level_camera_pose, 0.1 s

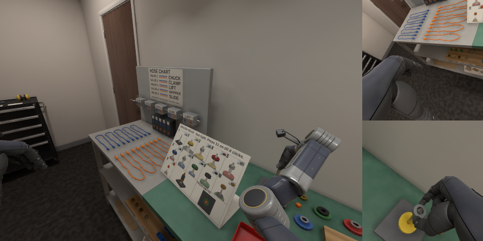R 448 429 542, -22 97 13, 54 0 84, 12, tips 15 28 124, 15 66 125, 7 45 65, -10 43 57, -21 41 52. L -376 262 268, 0 100 0, 9 0 -100, 96, tips 15 12 123, 21 -106 124, 4 -106 125, -13 -107 122, -28 -104 102. Base. Camera 594, 0 37 93, 100 0 0
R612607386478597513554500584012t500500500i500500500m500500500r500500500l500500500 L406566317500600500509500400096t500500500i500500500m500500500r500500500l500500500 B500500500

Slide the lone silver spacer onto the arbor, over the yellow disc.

R612612386478597513554500584000t500506499i501494499r500500499
